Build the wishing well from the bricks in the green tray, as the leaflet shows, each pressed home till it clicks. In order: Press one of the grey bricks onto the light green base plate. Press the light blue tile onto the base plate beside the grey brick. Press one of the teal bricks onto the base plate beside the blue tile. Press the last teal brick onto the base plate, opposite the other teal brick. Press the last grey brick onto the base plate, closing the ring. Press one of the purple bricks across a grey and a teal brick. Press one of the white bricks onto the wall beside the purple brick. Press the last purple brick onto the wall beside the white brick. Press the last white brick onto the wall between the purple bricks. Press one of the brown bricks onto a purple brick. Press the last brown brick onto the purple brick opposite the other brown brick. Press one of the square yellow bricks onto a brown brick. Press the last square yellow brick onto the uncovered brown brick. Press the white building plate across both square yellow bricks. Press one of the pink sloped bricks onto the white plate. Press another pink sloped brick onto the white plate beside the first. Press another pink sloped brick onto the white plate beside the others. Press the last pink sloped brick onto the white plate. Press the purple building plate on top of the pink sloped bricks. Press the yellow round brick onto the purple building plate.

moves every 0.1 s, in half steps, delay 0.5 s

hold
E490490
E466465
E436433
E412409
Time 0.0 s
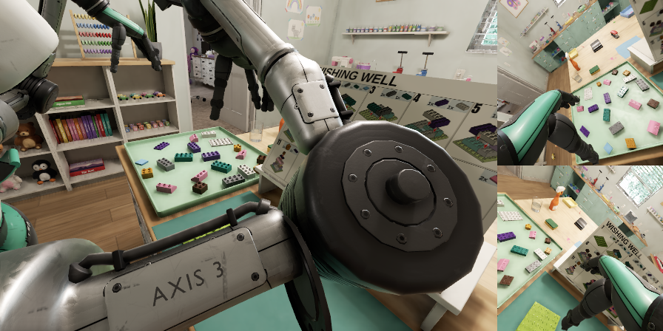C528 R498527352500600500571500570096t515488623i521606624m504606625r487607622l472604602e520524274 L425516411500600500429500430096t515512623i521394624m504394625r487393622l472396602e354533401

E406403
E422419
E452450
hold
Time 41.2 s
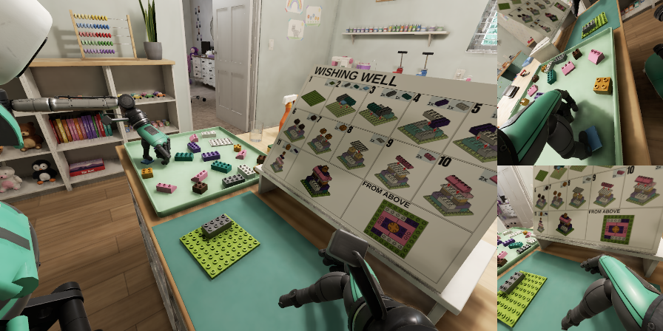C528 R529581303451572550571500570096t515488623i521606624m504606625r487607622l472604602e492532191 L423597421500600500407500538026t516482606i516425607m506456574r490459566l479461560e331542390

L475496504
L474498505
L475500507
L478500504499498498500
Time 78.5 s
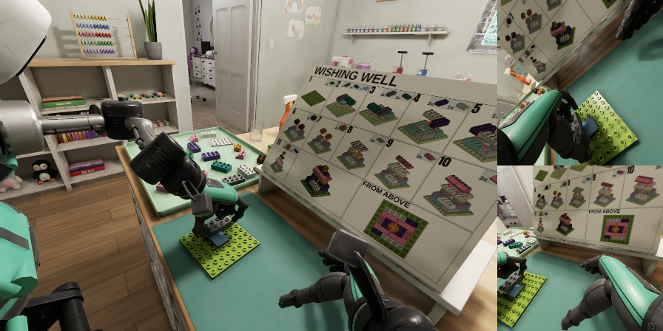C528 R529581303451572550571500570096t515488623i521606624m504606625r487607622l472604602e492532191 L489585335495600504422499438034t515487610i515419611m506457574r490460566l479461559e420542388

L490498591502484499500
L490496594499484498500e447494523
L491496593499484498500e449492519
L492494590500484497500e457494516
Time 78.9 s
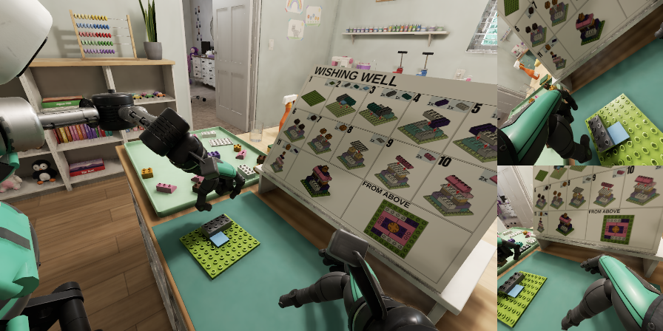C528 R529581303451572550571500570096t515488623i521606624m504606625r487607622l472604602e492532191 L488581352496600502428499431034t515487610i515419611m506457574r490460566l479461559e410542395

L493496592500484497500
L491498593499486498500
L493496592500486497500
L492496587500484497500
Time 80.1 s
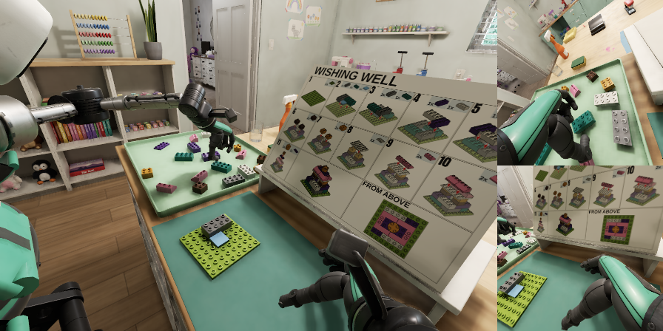C528 R529581303451572550571500570096t515488623i521606624m504606625r487607622l472604602e492532191 L483579406500600500454500411034t515487610i515419611m506457574r490460566l479461559e388542403

hold
hold
Li500499501
Lt501503505i501495506m500500508
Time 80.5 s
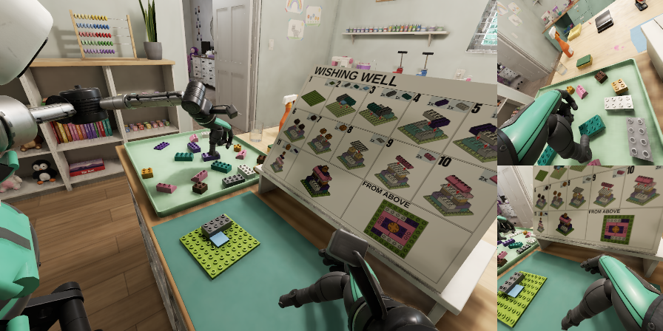C528 R529581303451572550571500570096t515488623i521606624m504606625r487607622l472604602e492532191 L482579413500600500456500410034t515487610i515419611m506457574r490460566l479461559e387542403

Lt503511511i503486512m499492528
Lt499519513i506480512m499465547
Lt497520508i505484507m500443541
Lt499514502i506494502m501452523
Lt500506499i504497499m501470503
Lt501503499m501486499
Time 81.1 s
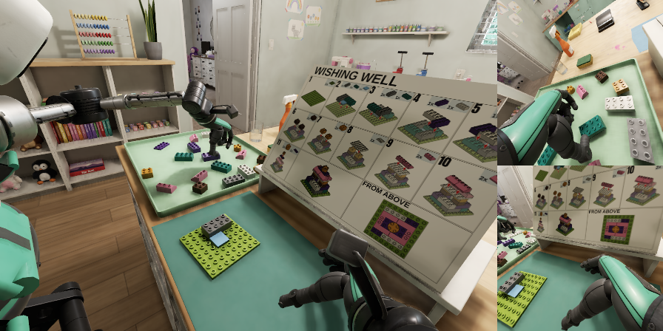C528 R529581303451572549571500570096t515488623i521606624m504606625r487607622l472604602e492532191 L482579413500600500457500410035t516488611i515417613m506457576r490460566l479461559e387542403

hold
hold
hold
hold
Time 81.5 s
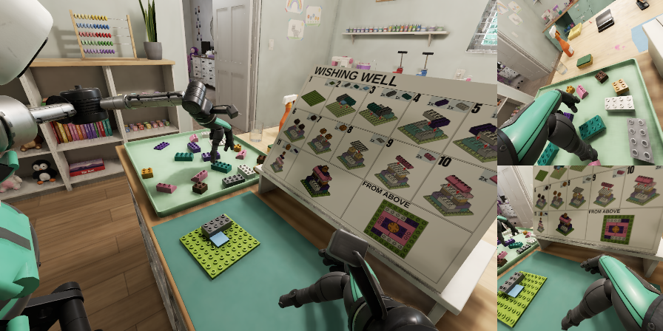C528 R529581303451572549571500570096t515488623i521606624m504606625r487607622l472604602e492532191 L482579413500600500457500410095t515510624i522397625m506404626r490460566l479461559e387542403

hold
hold
hold
hold
hold
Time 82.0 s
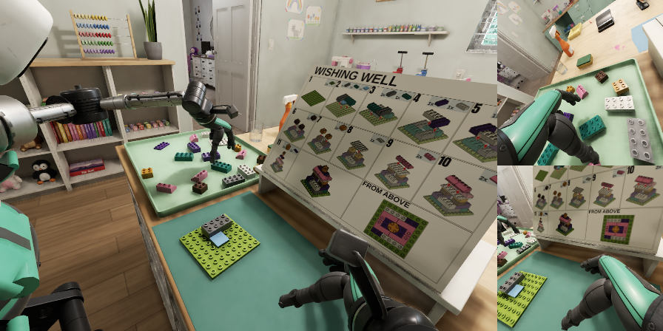C528 R529581303451572549571500570096t515488623i521606624m504606625r487607622l472604602e492532191 L482579413500600500457500410096t515512623i524394624m506394625r490460566l479461559e387542403

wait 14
L500500500t500490501i500509501m500506500
L500502500t500484501i500514501m500511500
L499508498t499483501i500515501m500513501
L499512498t499486500i500513500m500513500
L497516500t500486500i500513500m500512500
L498520501t500488500i500512500m500512500
L498524501t500495500i500505500m500512500
L499526498t500497500i500504500m500505500
L499528498500502500500m500505500
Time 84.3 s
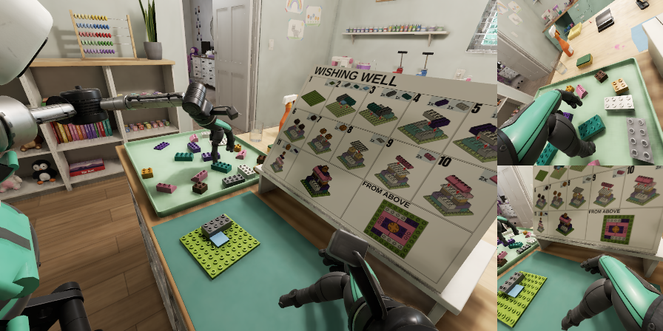C528 R529581303451572549571500570096t515488623i521606624m504606625r487607622l472604602e492532191 L482581412500600500457500410074t515496624i524409625m506405625r490460566l479461559e387542403

L499528498t500494500i500504500r500500499
L499522498t500500501i500501500m500502500r500500499
L499516498t500494500i500504500m500503500
L500510500t500502500i500499500m500501500r500500501
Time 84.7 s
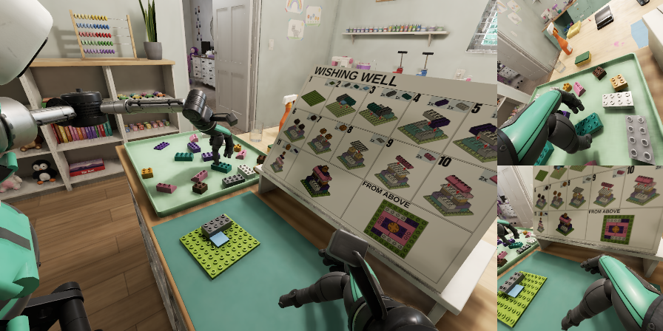C528 R529581303451572549571500570096t515488623i521606624m504606625r487607622l472604602e492532191 L482585413500600500457500410048t515484624i524421625m506421625r490460566l479461559e386544403

L500506500i500499500r500500501
Lt500503500m500499500
hold
hold
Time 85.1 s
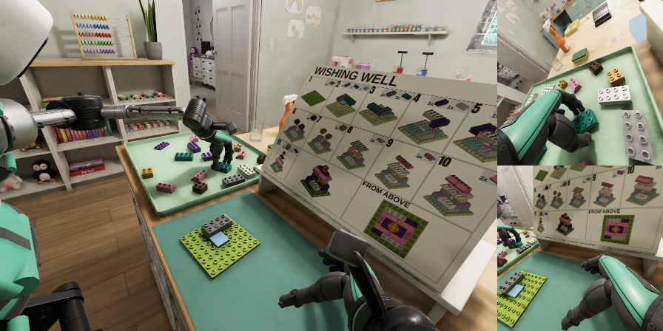C528 R529581303451572549571500570096t515488623i521606624m504606625r487607622l472604602e492532191 L482591412500600500456500410042t515482625i524425625m506424625r490460566l479461559e386547403

Lt500495500i500505500m500505500
hold
Lt500495500i500505500m500505500
Lt500495500i500505500m500505500
Lt500496500i500505500m500505500
Lt500496500i500505500m500505500
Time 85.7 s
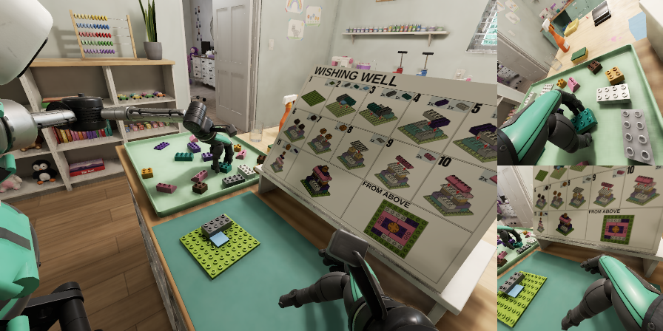C528 R529581303451572550571500570096t515488623i521606624m504606625r487607622l472604602e492532191 L482592412500600500456500410044t515483624i524424625m506424625r490460566l479461559e386547403

Lt500495500i500505500m500505500
Lt500495500i500506500m500505500
Lt500494500i500506500m500506500
Lt500493499i500507499m500506499
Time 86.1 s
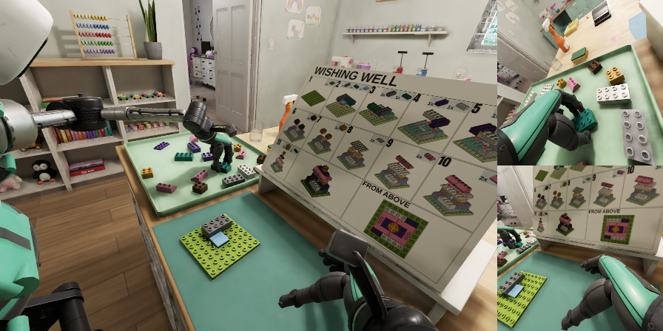C528 R529581303451572549571500570096t515488623i521606624m504606625r487607622l472604602e492532191 L482592412500600500456500410032t515477624i524430625m506430625r490460567l478461559e386547403

Lt500497499i499508499m500507499
L499508498t500495499i499503499m500502499
Lt501489497i499505498m500504498r500500499
Lt501482496i499507498m500506497r500500497l501500497
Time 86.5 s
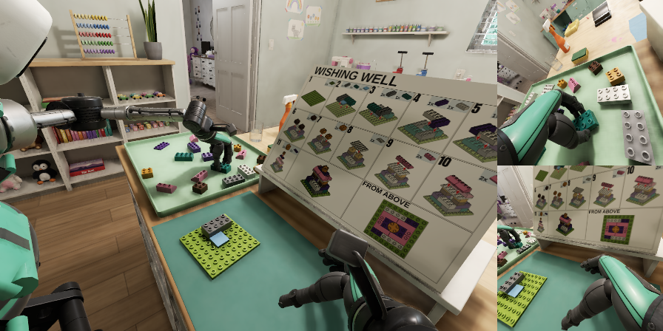C528 R529581303451572550571500570096t515488623i521606624m504606625r487607622l472604602e492532191 L482591412500600500456500410026t515475625i524434626m506434626r490460567l478461559e386547403

Lt501480495i499509497m499509497
L499504498r500500497
L499500498t502482495r500500497l501499497
L499492498
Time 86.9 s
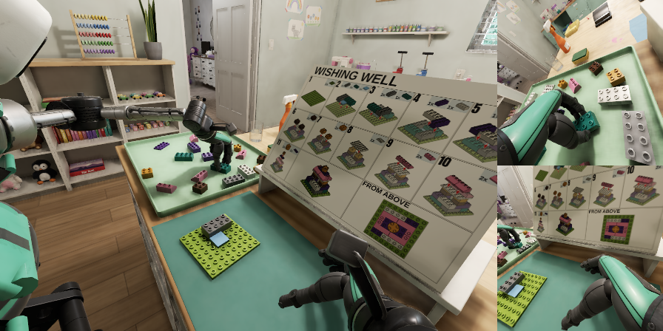C528 R529581303451572550571500570096t515488623i521606624m504606625r487607622l472604602e492532191 L482591413500600500456500410024t515476625i524438626m507437626r490460567l478461559e386547403

L499482498r500500497
L502474499r500500497l500500498
L502472499l500500498
L500478500r500499497l500500498
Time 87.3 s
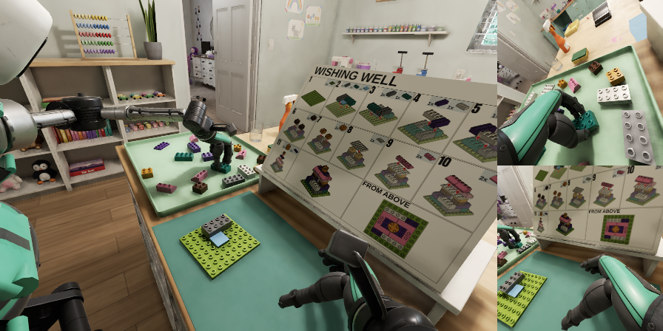C528 R529581303451572549571500570096t515488623i521606624m504606625r487607622l472604602e492532191 L482591412500600500456500410021t514473625i524437625m506436626r490460563l479461557e386547403

L500488500
hold
Lr499499499l500499499
hold
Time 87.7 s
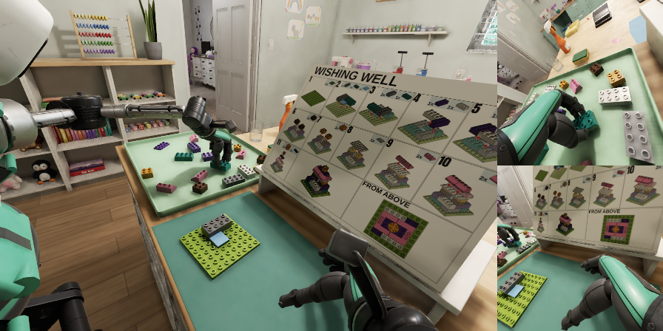C528 R529581303451572549571500570096t515488623i521606624m504606625r487607622l472604602e492532191 L482588412500600500456500410020t514472625i524438625m506437626r491460560l479460554e386546403

L499496496t503476493i498512497m500512495r499499499
L498490491t503473491i497514496m500513494r500499499l500499499
L499482483t503472490
L502474470i497514495m499514493r500499499e507484499
L507476451500504500500
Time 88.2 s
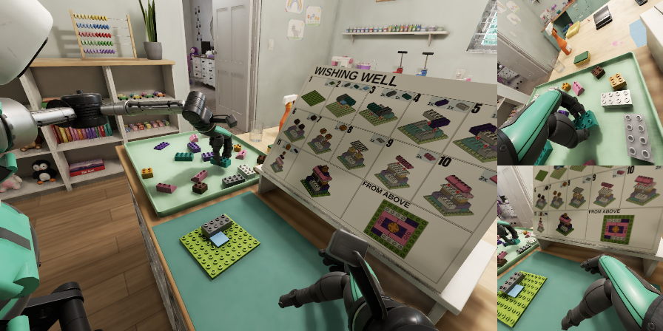C528 R529581303451572550571500570096t515488623i521606624m504606625r487607622l472604602e492532191 L482585412500600500456500410020t514472625i524438625m506437626r490459557l479460552e386545403

L513484429500510500500
L519492417500512500500
L522496412500512500500
L524498410500512500500e544498488
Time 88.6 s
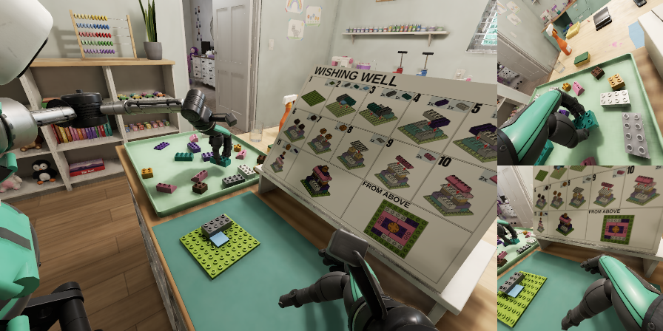C528 R529581303451572549571500570096t515488623i521606624m504606625r487607622l472604602e492532191 L482583410500600500456500410019t514472625i524438626m507436626r490458556l479458551e386545403

L524498410500514500500e547496486
L524496410500514500500e549498482
L523498409500512500500e552500479
L523498409500514500500e553500477
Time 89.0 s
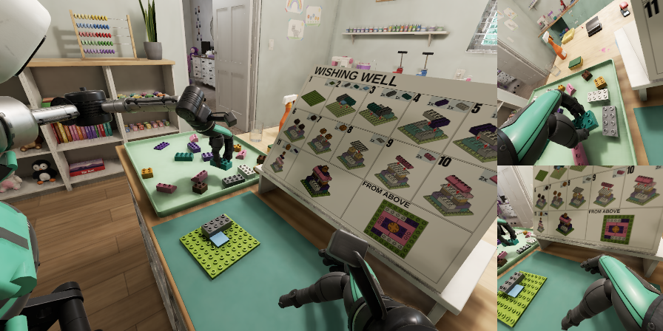C528 R529581303451572549571500570096t515488623i521606624m504606625r487607622l472604602e492532191 L484580396500600500451500413019t514472625i524438626m506437626r490457556l478458551e391543402

L521498410498514501500e553500474
L523496409498514501500e554498468
L521498410500512500500e554498465
L522498412499512498500e554498463
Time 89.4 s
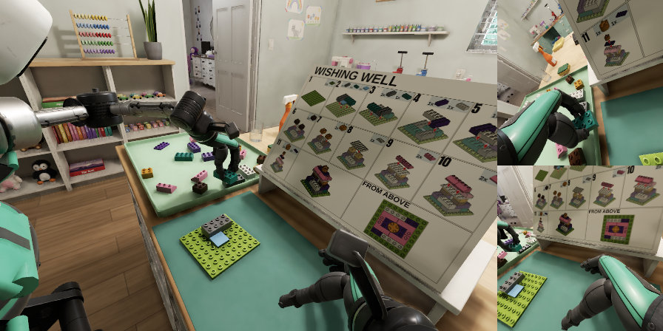C528 R529581303451572549571500570096t515488623i521606624m504606625r487607622l472604602e492532191 L490579377500600500443501418019t514472625i524438626m506437625r490457556l478458551e401543399

L522500412499514498500e552484462
L518506422500512500500e544474466
L512516445500508500500e530486474
L507530469
